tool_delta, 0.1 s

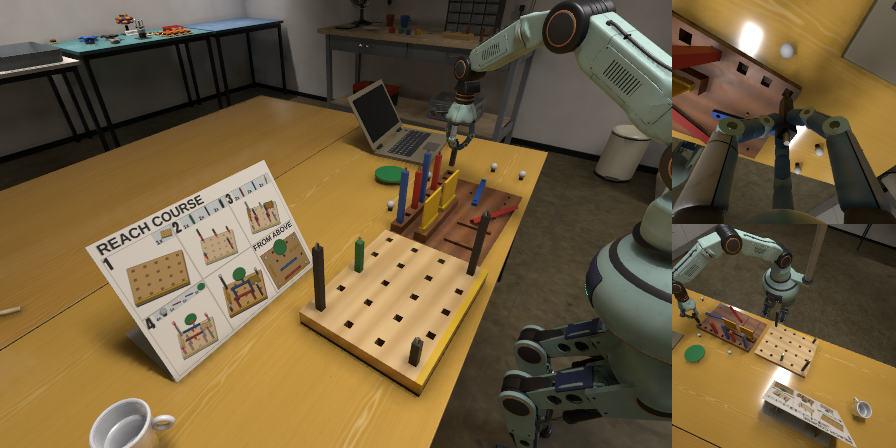R 404 511 1175, 0 100 0, 59 0 80, 9, tips 0 -10 144, 13 5 145, -13 5 145. Base. Camera 1373, -1 58 81, 100 1 0

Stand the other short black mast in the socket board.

R496487452500500500491t500509495i481493489m519493489 B500500500
